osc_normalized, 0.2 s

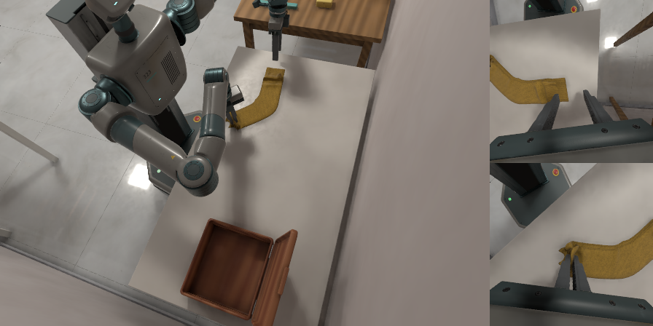R 376 43 16, 4 6 -100, 60 80 7, 7. L 392 387 69, 7 -20 -98, -31 93 -21, 60. Base. Camera 858 -447 1042, -30 31 -90, 85 51 -11

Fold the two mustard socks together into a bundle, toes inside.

[0.005, 0.006, 0.037, -0.030, 0.028, 0.002, 0.90, 0.000, 0.000, 0.000, 0.000, 0.000, 0.000, 0.06, 0.000, 0.000, 0.000]
